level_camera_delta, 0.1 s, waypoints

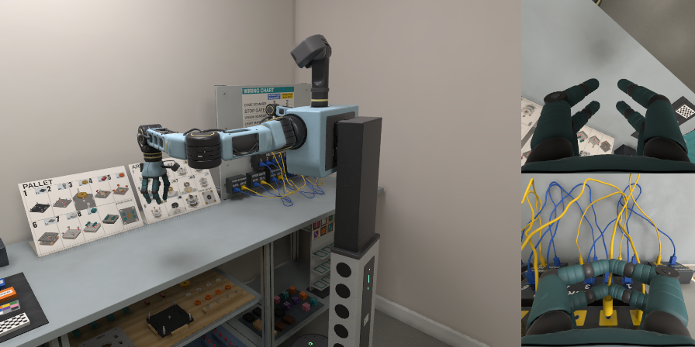R 82 360 1921, 7 99 -8, -73 0 -68, 0, tips 19 -4 109, 19 6 110, -19 6 110, -19 -6 110. L -367 375 1136, -1 100 0, -20 0 -98, 24, tips 18 20 131, 19 -20 131, -19 -20 131, -19 20 131. Base. Camera 626, -1 25 97, 100 2 0

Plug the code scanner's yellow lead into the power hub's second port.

R500500501500500500500t500508494i500487489m500488490r500512490 L500500500500499500501t500500500i500499500m500500499r500501500 B500500500
